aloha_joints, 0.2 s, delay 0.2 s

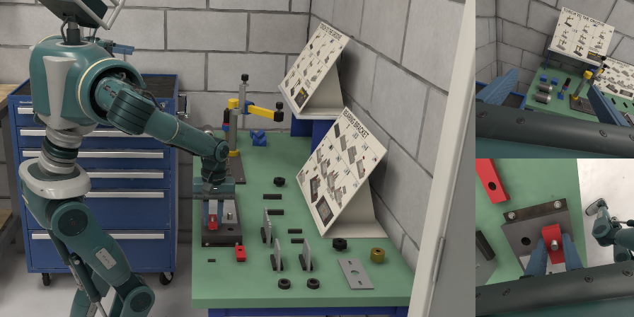R joints 65 111 -96 126 -101 61 138, 219 -469 52, 0 0 -100, -86 51 0, 24. L joints -2 37 56 126 -85 77 -19, 386 400 357, 87 -48 -12, -47 -88 8, 110. Torso joints 416. Base. Camera -507 -1571 750, 55 75 -36, 82 -58 4
[-0.029, 0.643, 0.970, 2.201, -1.475, 1.342, -0.330, 1.00, 1.127, 1.941, -1.672, 2.195, -1.756, 1.063, 2.403, 0.21, 0.416, 0.000, 0.000, 0.000]

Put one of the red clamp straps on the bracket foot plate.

[-0.029, 0.643, 0.970, 2.202, -1.476, 1.342, -0.330, 1.00, 1.113, 1.922, -1.697, 2.178, -1.777, 1.030, 2.413, 0.00, 0.416, 0.000, 0.000, 0.000]
